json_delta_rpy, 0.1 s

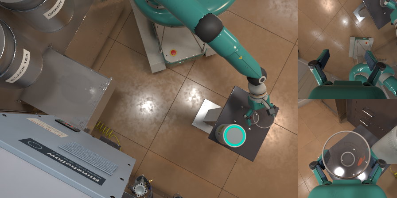R 722 98 50, 77 7 -64, 9 -100 0, 96. L 534 318 261, 0 0 -100, 0 -100 0, 96. Camera 586 -348 1228, -7 1 -100, 29 96 -1

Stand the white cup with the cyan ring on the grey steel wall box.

{"right": {"position": {"x": -13.2, "y": -0.9, "z": 0.2}}}
